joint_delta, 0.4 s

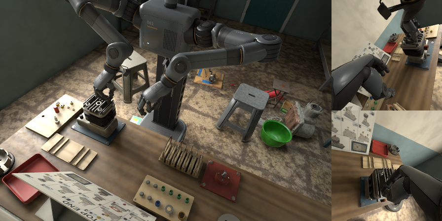R joints 108 56 -106 127 79 -77 131, 503 -70 199, -15 13 -98, 76 -62 -20, 0, tips 16 39 122, 23 43 119, 6 62 125, -13 40 59. L joints 76 90 -76 138 72 -47 40, 505 146 243, 0 0 -100, -83 56 0, 47, tips 17 -15 124, 26 -78 125, 6 -78 125, -13 -40 66. Torso joints 686. Base. Camera 1014 399 832, -65 -24 -72, -43 90 9

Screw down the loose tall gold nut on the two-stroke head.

R514423520400688403802500t507533483i499494496m500477488r500501499 L501496500498500498502501t500500500i500499500m500500500r500500499 B500500500
